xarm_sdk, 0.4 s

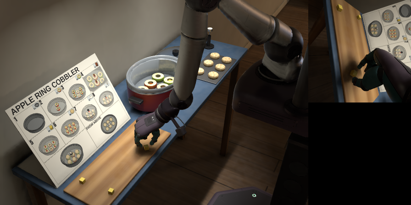R 383 305 41, 20 -17 -97, 64 77 0, 15, tips 15 26 125, 15 68 125, 7 43 74, -10 40 66, -21 39 59. Base. Camera -172 1027 890, 47 -66 -59, -82 -57 -2
arm.set_servo_cartesian([382.6, 305.2, 40.5, -179.8, 14.9, 140.2])
arm.set_gripper_position(129)
arm.move_thumb(15.5, 25.9, 124.7)
arm.move_index(15.2, 67.5, 125.4)
arm.move_middle(6.7, 43.3, 73.6)
arm.move_ring(-10.2, 40.3, 66.0)
arm.move_little(-21.4, 39.4, 59.1)
base.move(0.0, 0.0, 0.0)

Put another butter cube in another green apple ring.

arm.set_servo_cartesian([383.2, 306.4, 29.6, -179.8, 14.9, 140.5])
arm.set_gripper_position(128)
arm.move_thumb(15.4, 26.0, 124.7)
arm.move_index(15.1, 67.2, 125.4)
arm.move_middle(6.6, 42.9, 73.3)
arm.move_ring(-10.3, 40.2, 65.4)
arm.move_little(-21.1, 39.3, 59.2)
